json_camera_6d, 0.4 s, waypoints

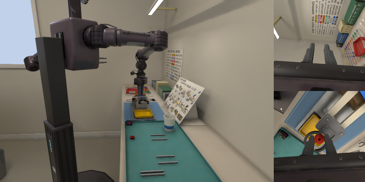R 28 16 1145, -1 97 26, 59 -20 78, 25. L -294 -286 1406, 89 -11 45, -1 97 26, 24. Base. Camera 1349, 2 -97 -26
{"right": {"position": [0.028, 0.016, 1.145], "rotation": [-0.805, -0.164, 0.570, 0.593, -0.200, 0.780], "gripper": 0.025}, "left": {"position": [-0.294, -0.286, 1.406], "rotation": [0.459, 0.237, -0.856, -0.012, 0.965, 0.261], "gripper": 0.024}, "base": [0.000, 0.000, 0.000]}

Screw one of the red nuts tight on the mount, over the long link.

{"right": {"position": [0.023, 0.011, 1.184], "rotation": [-0.905, -0.117, 0.410, 0.426, -0.231, 0.875], "gripper": 0.019}, "left": {"position": [-0.294, -0.286, 1.406], "rotation": [0.458, 0.237, -0.857, -0.012, 0.965, 0.261], "gripper": 0.024}, "base": [0.000, 0.000, 0.000]}
